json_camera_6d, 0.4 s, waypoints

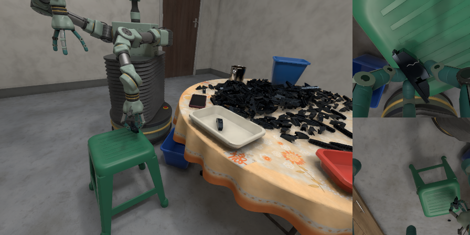R -544 -345 822, -5 87 48, 98 15 -15, 142, tips 0 -82 147, 71 41 147, -71 41 147. L -206 47 809, -5 87 48, -83 23 -50, 22, tips 0 28 147, 9 -10 142, -10 -10 142. Camera 900, 5 -87 -48
{"right": {"position": [-0.544, -0.345, 0.822], "rotation": [0.205, -0.465, 0.861, 0.977, 0.145, -0.154], "gripper": 0.142, "thumb": [0.000, -0.082, 0.147], "index": [0.071, 0.041, 0.147], "middle": [-0.071, 0.041, 0.147]}, "left": {"position": [-0.206, 0.047, 0.809], "rotation": [0.549, 0.428, -0.718, -0.834, 0.230, -0.501], "gripper": 0.022, "thumb": [0.000, 0.028, 0.147], "index": [0.009, -0.010, 0.142], "middle": [-0.010, -0.010, 0.142]}}

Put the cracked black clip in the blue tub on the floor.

{"right": {"position": [-0.544, -0.345, 0.822], "rotation": [0.205, -0.464, 0.862, 0.977, 0.146, -0.154], "gripper": 0.142, "thumb": [0.000, -0.082, 0.147], "index": [0.071, 0.041, 0.147], "middle": [-0.071, 0.041, 0.147]}, "left": {"position": [-0.133, 0.013, 0.884], "rotation": [0.520, 0.428, -0.739, -0.854, 0.273, -0.443], "gripper": 0.007, "thumb": [0.000, 0.008, 0.138], "index": [0.012, 0.003, 0.140], "middle": [-0.014, 0.002, 0.140]}}
